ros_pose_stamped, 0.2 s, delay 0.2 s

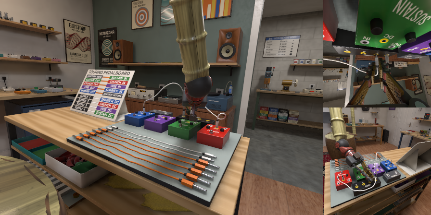R 823 104 94, 79 40 -47, -46 89 0, 9. Camera 120 -207 253, 81 55 -20, 57 -82 4
pose: {position: {x: 0.8235, y: 0.1037, z: 0.0944}, orientation: {x: -0.203, y: 0.832, z: 0.121, w: 0.502}}
gripper: {position: 0.0092}

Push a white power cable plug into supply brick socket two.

pose: {position: {x: 0.8166, y: 0.1001, z: 0.0893}, orientation: {x: -0.203, y: 0.833, z: 0.121, w: 0.500}}
gripper: {position: 0.0001}
